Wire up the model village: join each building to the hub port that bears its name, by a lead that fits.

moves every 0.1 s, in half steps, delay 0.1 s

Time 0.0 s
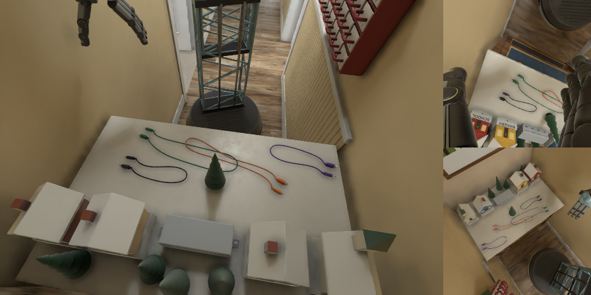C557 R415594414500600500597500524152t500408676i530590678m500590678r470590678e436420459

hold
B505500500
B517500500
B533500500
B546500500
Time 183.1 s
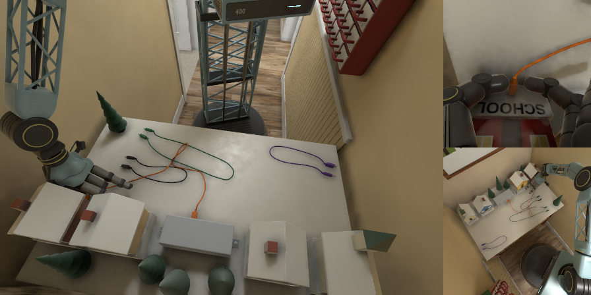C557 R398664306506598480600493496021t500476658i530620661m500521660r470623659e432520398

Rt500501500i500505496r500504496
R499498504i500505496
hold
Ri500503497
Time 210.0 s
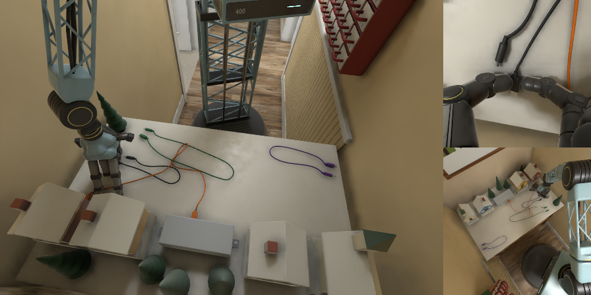C557 R410666336500600499512499401012t500480660i530625657m500516660r470623659e455501385

R501512499t500500499
R500504500t500504496
R500504500t500504496
R500504500t500504496
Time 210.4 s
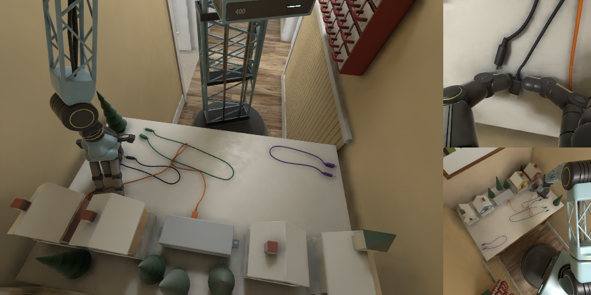C557 R410668336500600499512499401014t500479660i530625657m500516660r470623659e454502385

Rm500499500
Rt500502498i500499501r500501499
Rt500501499i500497502m500498499
Ri500497503r500499500
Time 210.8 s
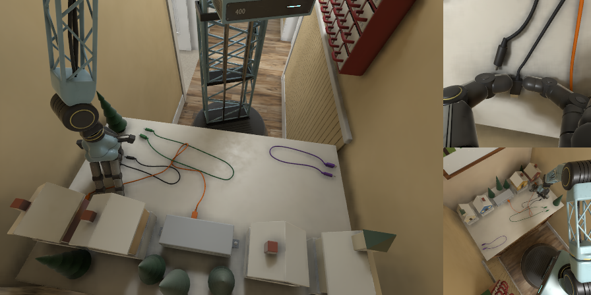C557 R410668336500600499512499401014t500481658i530624657m500518660r470623659e454502385

Rm500496498
R501500499496502501500t500504498i500496504m500491496r500499500
R501500499493502501500t500508496i500495504m500486492r500499501
R500500500494500500500t500511494i500493506m500483490r500497502
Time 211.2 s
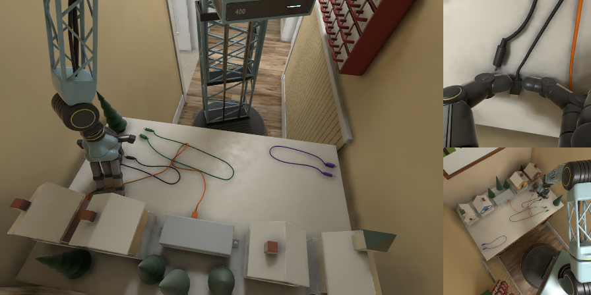C557 R411668336500600497511497401012t500481658i530620661m500516660r470616664e454502385

Ri500492506m500484491r500496503
Rt500510495i500492506r500495504
R501500501i500493505r500493505
R501496501i500494504r500496503
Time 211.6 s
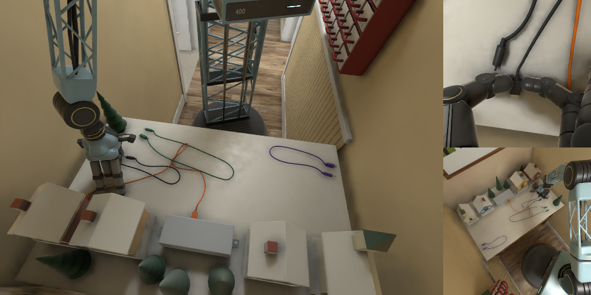C557 R410668336500600495511495401011t500481658i530611668m500516659r470612667e452502386

R500492503
R500488503
R500482500i500497502
R500478497
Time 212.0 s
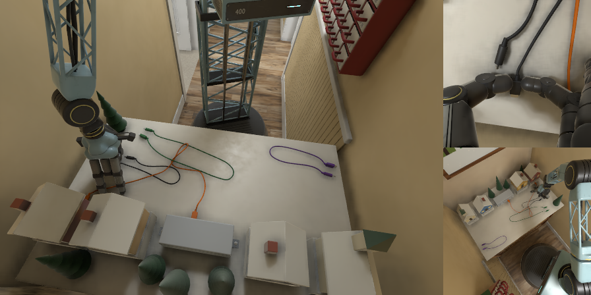C557 R411666336500600495511495401011t500481658i530607671m500515659r470609670e452500387

R500476497
R500484500
R500492500
hold
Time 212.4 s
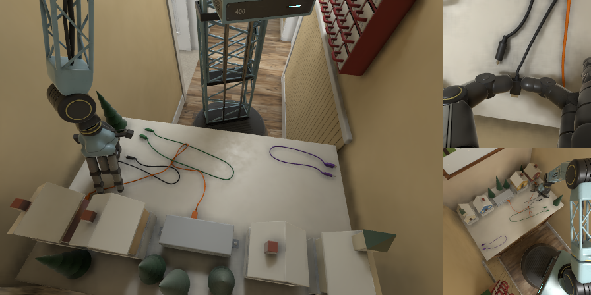C557 R411662336500600495511495401011t500481658i530605672m500515659r470609670e454497388

hold
R518488499500490500500
R541478496499480501500
R561468488499468501500
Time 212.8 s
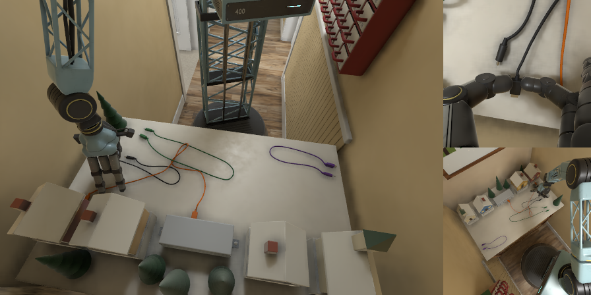C557 R413661335500600495516495401011t500481658i530605672m500515659r470609670e454496388

R572468482500460503500
R579472478501454501500
R585480475501450501500
R581486471499448501500
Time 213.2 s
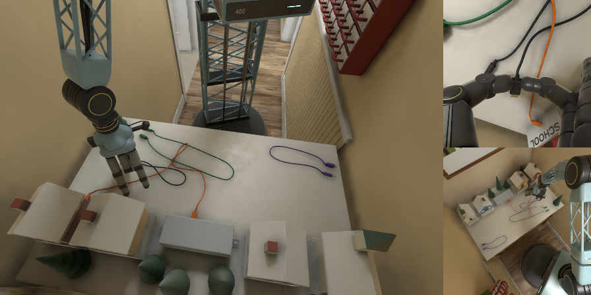C557 R428655332500600495544495410011t500481658i530605672m500515659r470609670e460489388

R578490468499446501500
R572494468499446501500
R574494467499446501500
R574496464497446500500
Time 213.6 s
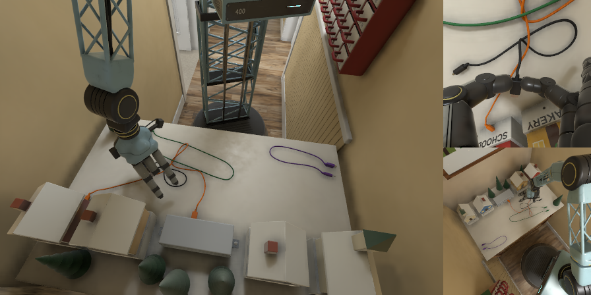C557 R444653325501600494575495434011t500481658i530605672m500515659r470609670e465486387

R571496461497446500500
R567500454497448500500
R564502446497452500500e521516476
R559508437497456500500
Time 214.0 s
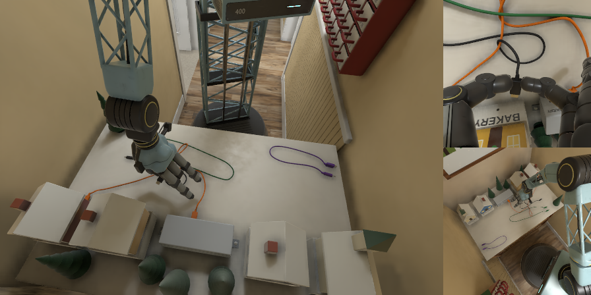C557 R459653316503600493594495467011t500481658i530605672m500515659r470609670e468486384

R554514433499462501500
R543528435499470501500
R535542441499478501500
R523544455499488501500
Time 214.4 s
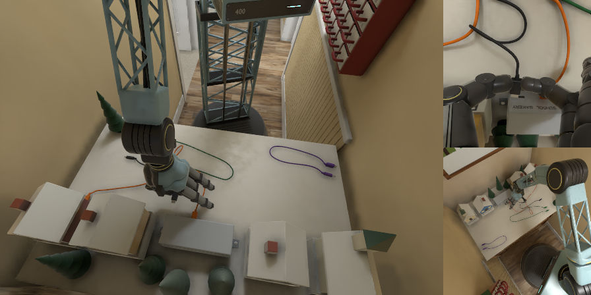C557 R469657303504600493600496492010t500481658i530605672m500515659r470609670e473493377

R510536470
R502520487497498500500
hold
hold
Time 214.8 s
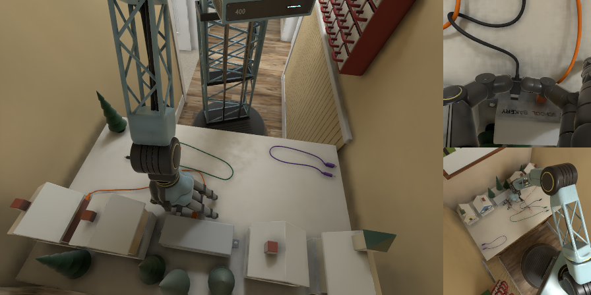C557 R471663297504600493600496497010t500481658i530605672m500515659r470609670e474502372

Ri500501499m500484490r500499500
hold
Ri500499500
Rt500509496i500497501r500495503
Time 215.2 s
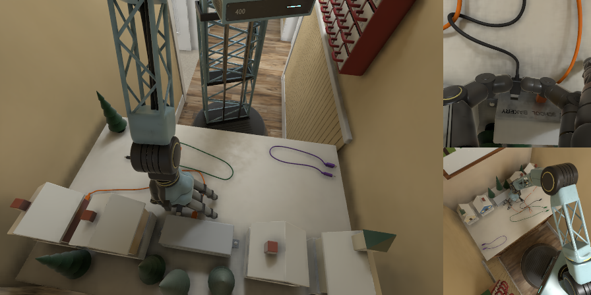C557 R471663298504600492600496497010t500481658i530605672m500515659r470607670e474502372

Ri500496502r500493504
Ri500495502
Ri500495502
Ri500495502r500497501
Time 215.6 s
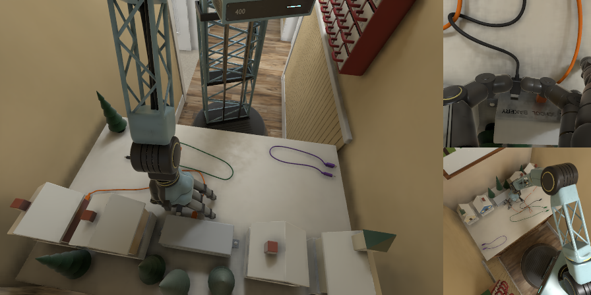C557 R471663298504600492600496497011t500481658i530599674m500515659r470601674e474502372

Ri500496502
R501500499501500501500r500497501
R503502494r500496501
R503502492500500503500
R501502493500500503500
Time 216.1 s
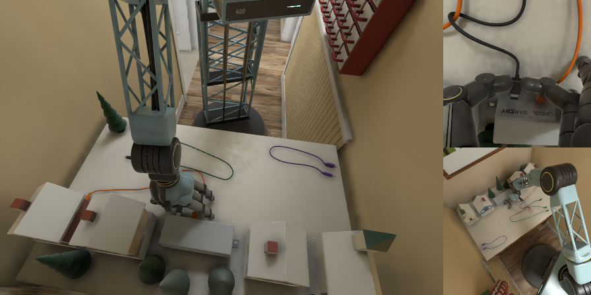C557 R472663297503600493600496497011t500481658i530595676m500515659r470596675e474502372

hold
R500498497t500511494m500484492
R499498499
hold
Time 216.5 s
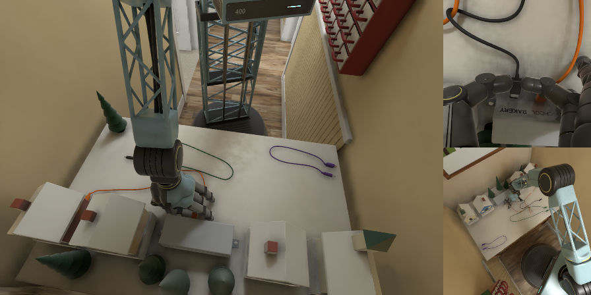C557 R472664296502600493600498497010t500481658i530594677m500515659r470594676e476502371

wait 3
R500500500
R500502500
R499504499
R499504496
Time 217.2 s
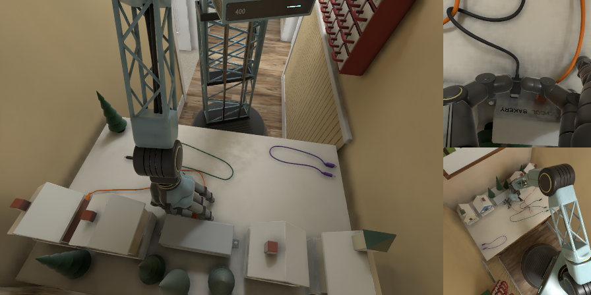C557 R472664296502600493600498497010t500482658i530594677m500515659r470594676e476502371

R499502493
hold
R500500497
R500500497
R499500496
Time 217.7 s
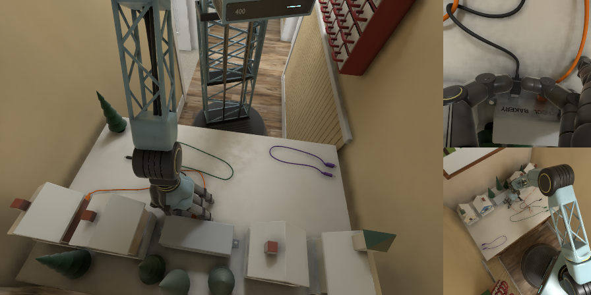C557 R471664295502600493600498497010t500482658i530594677m500515659r470594676e476503371

R500500494
hold
hold
hold
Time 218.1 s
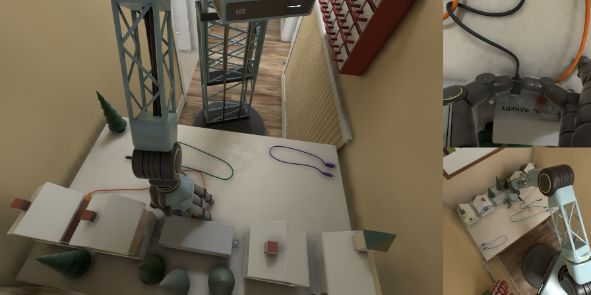C557 R471664295502600493600498497010t500482658i530594677m500515659r470594676e476504370

R500500494501500501500
R500500492500500503500
R500500492500500503500
R500500492500500503500
R499500490
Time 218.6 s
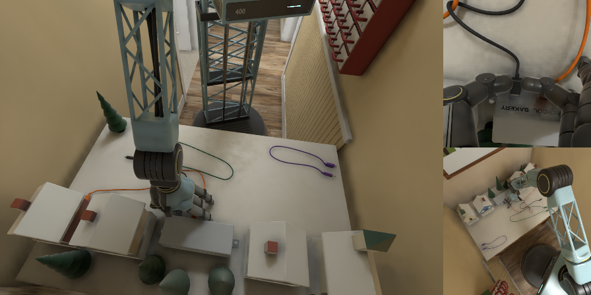C557 R471664294501600493600499497010t500482658i530594677m500515659r470594676e477504370

hold
hold
R499500490
hold
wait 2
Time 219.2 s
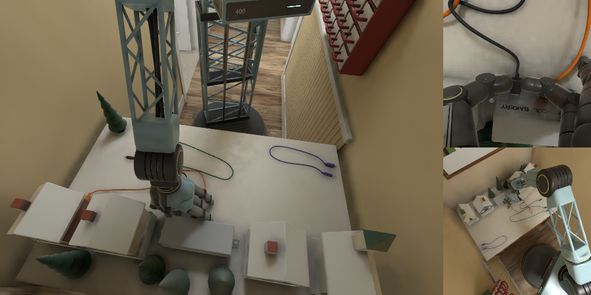C557 R471664294500600493600500497010t500482658i530595677m500515659r470595676e477504370

R499500490499500501500
R499500487499498501500
R499500490496496501500
R499500490
hold
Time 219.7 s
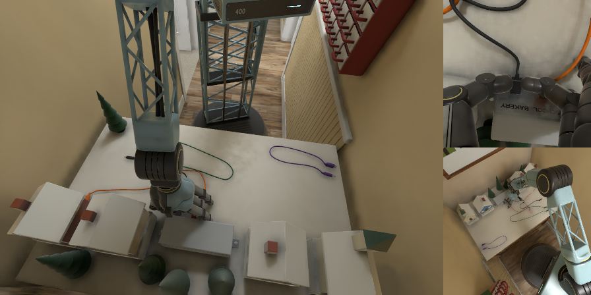C557 R471664294500600491600500500010t500482658i530595676m500515659r470595676e477504370

R500500489500500500500
hold
hold
hold
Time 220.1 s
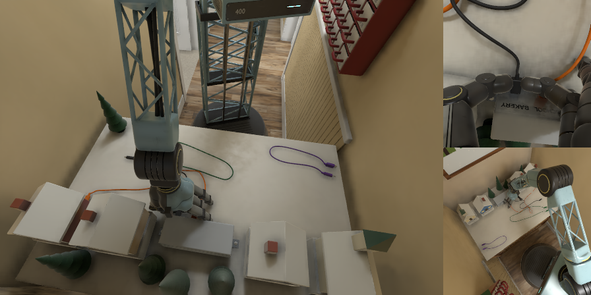C557 R471664293500600491600500501010t500482658i530595676m500515659r470595676e477504370

hold
R500500489500500500500
R500500486499498499500
R500498486499496499500
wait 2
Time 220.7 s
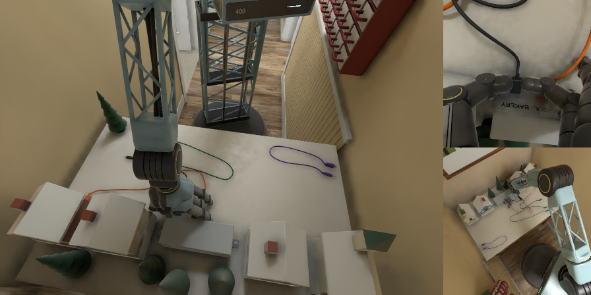C557 R471664293501600491600499502010t500482658i530595676m500515659r470594676e476504370

hold
R500500486
hold
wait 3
R502500490t500507497m500490495
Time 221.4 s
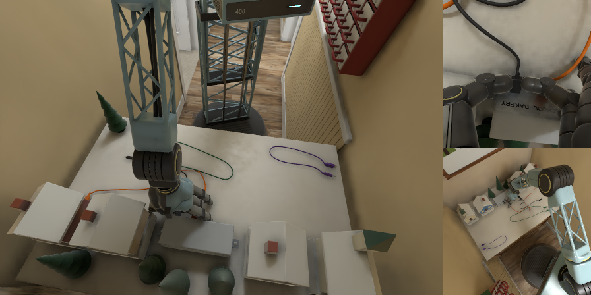C557 R471664293501600491600499503010t500482658i530595676m500515659r470595676e476504370

Rt500501499m500498499
R501500493t500499500m500501500
hold
Rt500499500
Rt500498500m500501500
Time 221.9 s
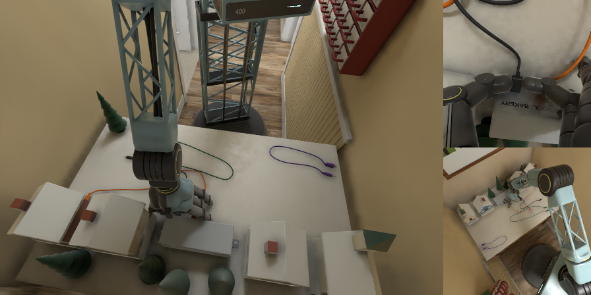C557 R471664292501600491600499504013t500481658i530595676m500517660r470594676e476504370

Rt500495500i500502499m500503500r500503499
R500500494500502500500m500504500r500504498
Rt500497500
Rt500502500i500529481m500500501r500531480
R501500496t500504499i500526483m500496499r500528483
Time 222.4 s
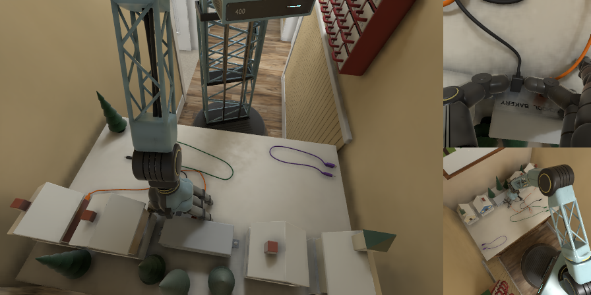C557 R471664292501600491600499504021t500477658i530596676m500521660r470595676e475504370

R501498499t500506498i500514491m500492497r500514491
Rt500508497i500495503m500489495r500494504
R500500503t500499501i500505496m500502501r500503497
R501502507503506494500r500508493
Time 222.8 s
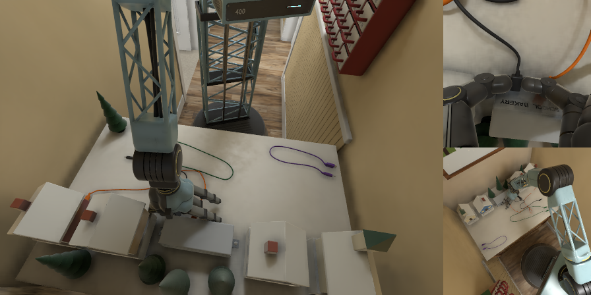C557 R471664292501600491600499503012t500481657i530617663m500516658r470617663e476504370

R504504516506510492500m500504502r500510492
R505504520509514489500m500502501r500504497
R507504518507512490500
R506502511504508493500
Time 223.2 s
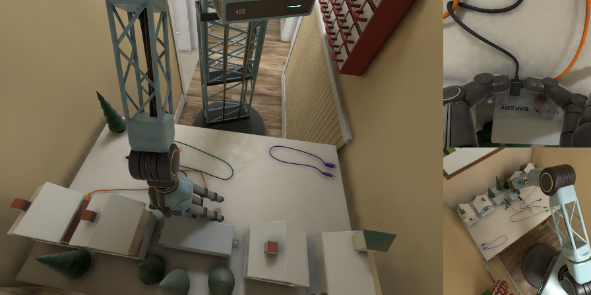C557 R472664295505600494600495497017t500479658i530624658m500519660r470626656e473505371

Rm500499500
hold
Rt500502500m500498500
Rt500505500m500495500
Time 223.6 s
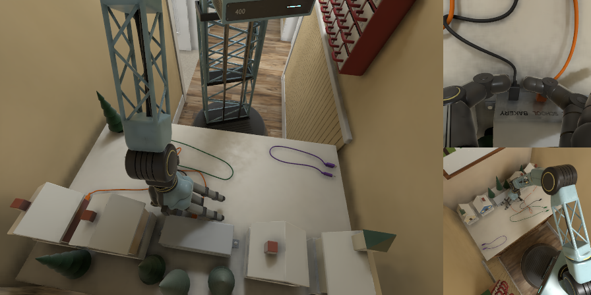C557 R472665296508600495599492493016t500479658i530624657m500518660r470625657e471505372

hold
Rt500501499m500498499
Rt500504497i500498502m500493496r500497503
Rt500507495i500494505m500488493r500493506
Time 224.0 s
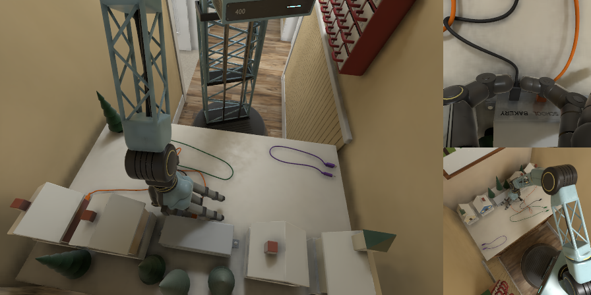C557 R472665296508600495599492493009t500482658i530624657m500514660r470625657e471506372

Rt500509495i500491508m500487492r500491507
Rt500507497i500492507m500491496r500492506
Rt500504499i500492506m500495498r500492506
Rt500503500i500492506m500496499r500492505
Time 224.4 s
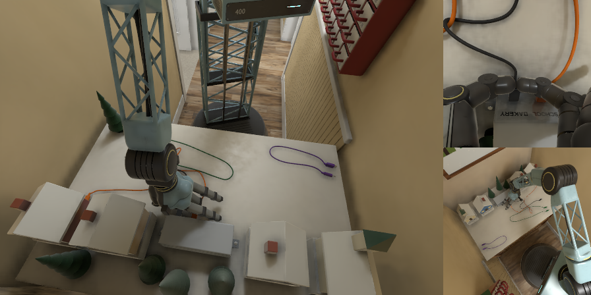C557 R472665296508600495599492493000t500486655i530617664m500509657r470616664e471505372

Ri500494504m500498500r500492505
Rt500502500i500499501m500499500r500492505
Rt500501501i500502498m500500501r500492505
Rt500500501i500504497m500501501r500497501
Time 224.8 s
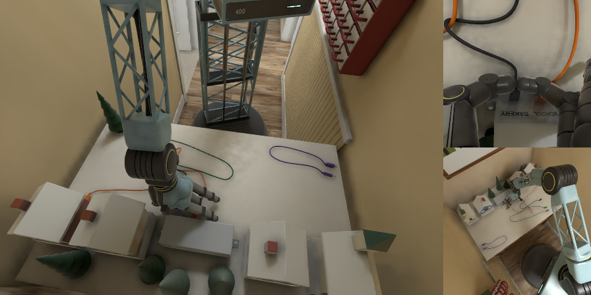C557 R472665296508600495599492493000t500486656i530608670m500509658r470607670e471505372

R500500492i500505496r500504497
R499500487i500503497r500510494
Ri500504497m500501501r500511493
R502500490i500505496r500509494
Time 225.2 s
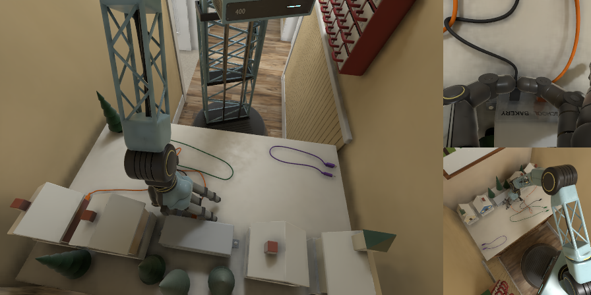C557 R472665296508600496599492493001t500486657i530612667m500510659r470605671e471506372

R500500489i500506496r500507495
Ri500505496r500506496
R500498489i500504497r500505496
R502498487i500503498
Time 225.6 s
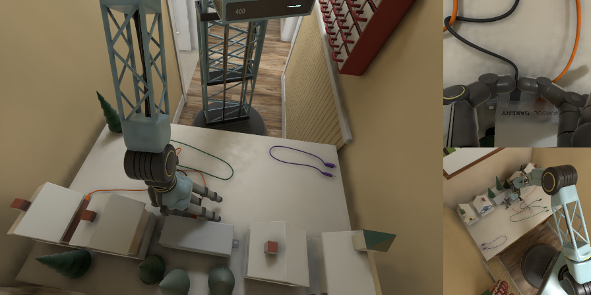C557 R472665296508600495599492493001t500486657i530618663m500510659r470617663e471506372

R502496487t500500501i500503498r500502498
hold
Ri500502498r500502499
R502496487
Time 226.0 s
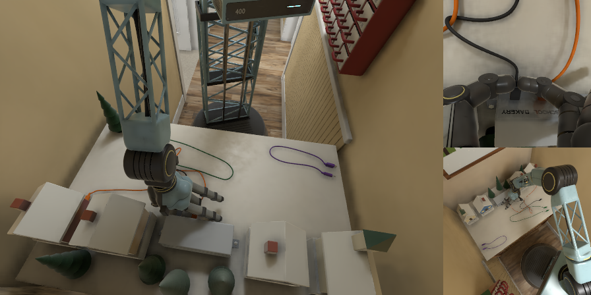C557 R472664296508600496599492493002t500485657i530622659m500510659r470621660e471506372

hold
hold
Rr500501499
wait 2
R503498492i500504496m500501500
R503498494t500497500m500504500r500501499
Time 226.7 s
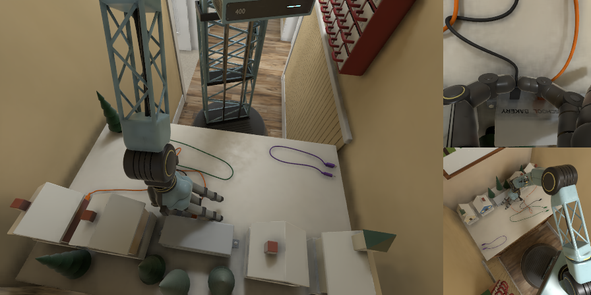C557 R472664296508600496599492493002t500485658i530621661m500511660r470623658e471506372

Rt500494500i500505496m500508500
Rt500494500i500503497m500508500r500501499
Rt500494501i500504496
Rt500495501i500502498
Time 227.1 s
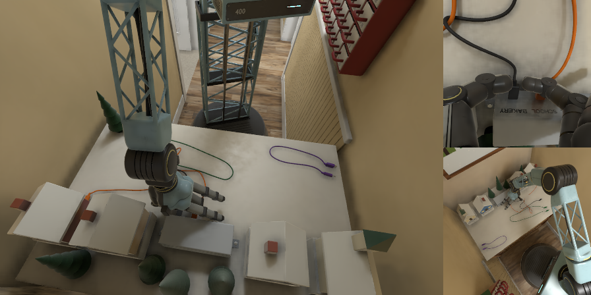C557 R473664296508600496599492493014t500481657i530623658m500518660r470624657e471505372

Rt500495501
hold
Rt500496501
hold
hold
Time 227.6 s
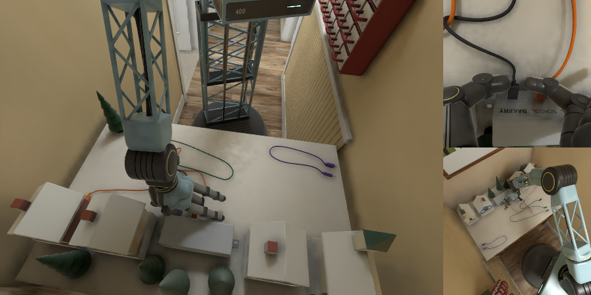C557 R473664296508600496599492493018t500478657i530625656m500519660r470625657e471505372

R499482507t500500501
R497464520500502500500t500502500
R481452546500512500500
R462458570503524500500
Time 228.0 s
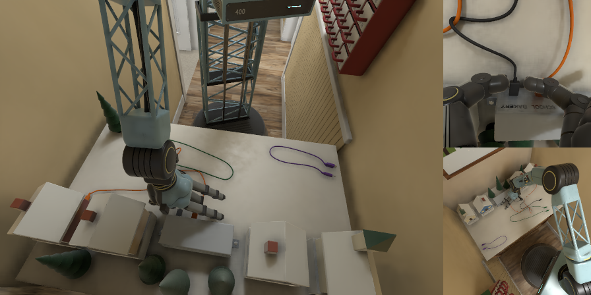C557 R472660297508600495599492493020t500477658i530625656m500519660r470625657e471502374

R444468583504538499500
R437476581504546499500
R437488570503550497500
R441496557503552497500
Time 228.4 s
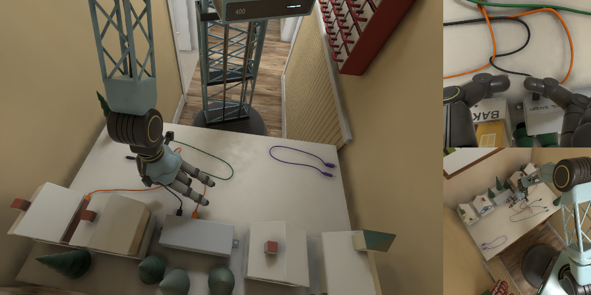C557 R462653312507600495595492469018t500478658i530625656m500520660r470625657e468490382

R440500550501554499500
R440502547501556499500
R437502547501556499500
R436504546500556497500
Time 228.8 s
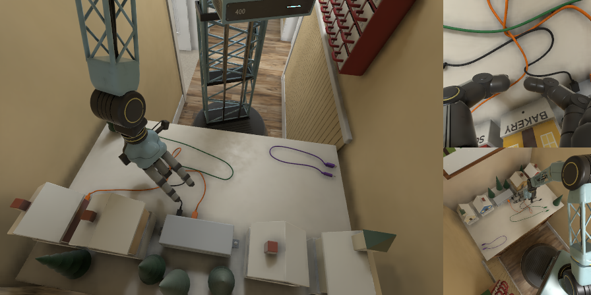C557 R449653323506600493575491435018t500478658i530625656m500520660r470625657e464486387

R436506543499554499500
R439508540500554500500
R442514535500554500500
R446518531500554500500
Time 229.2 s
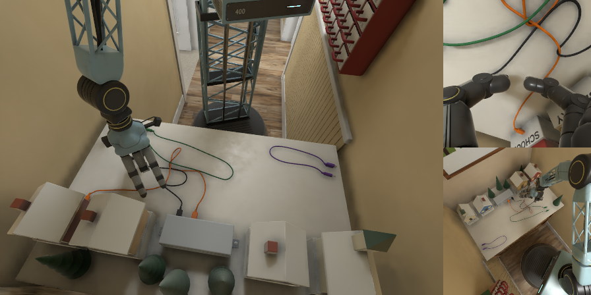C557 R437654331505599491548490413018t500478658i530625656m500520660r470625657e460485391

R450518529500552500500
R454512525500548500500
R469508519500536500500
R477506514501524501500
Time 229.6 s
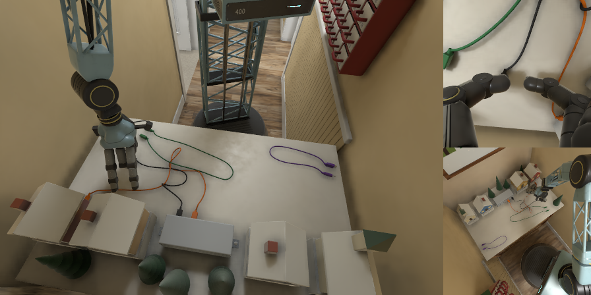C557 R425657338501599489507489401018t500478658i530625656m500520660r470625657e458487391

R490504507
hold
hold
R498508510500502508500
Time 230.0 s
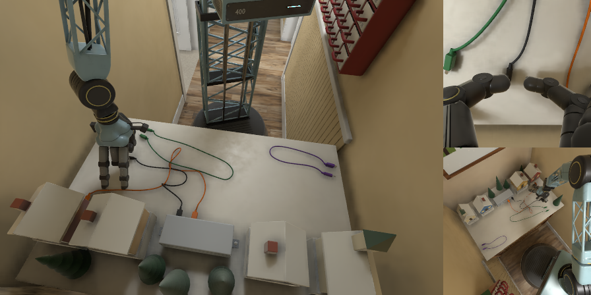C557 R422658340500600490496490401018t500478658i530625656m500520660r470625657e458488391

R498518516501506516500
R501526513501506518500
R503528506501506518500
R501526501500504514500
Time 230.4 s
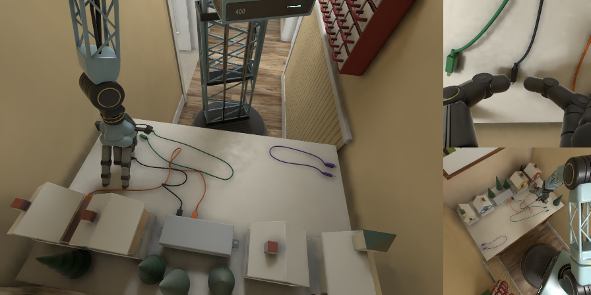C557 R421661342491599491494490401018t500478658i530625656m500520660r470625657e463489386

R504522499
R501520501
R500518500
R500514500
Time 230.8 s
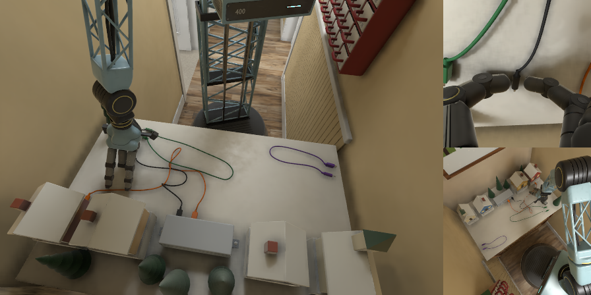C557 R421666343485598491493489401018t500478658i530625656m500520660r470625657e467493381

R503510500
hold
hold
R501504499
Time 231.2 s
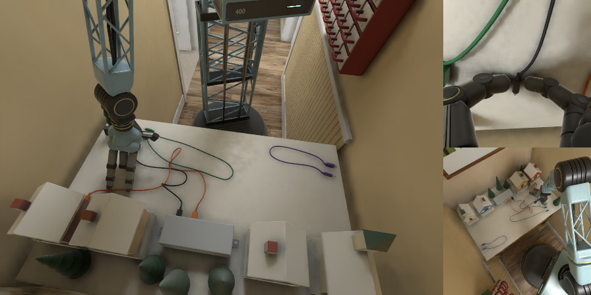C557 R421668343485598491493490401018t500479657i530625656m500520660r470625657e467494380

hold
Rt500500501m500499500
Rt500503501m500496500
R500504497
Rt500504501m500496501
Rt500503501m500496500
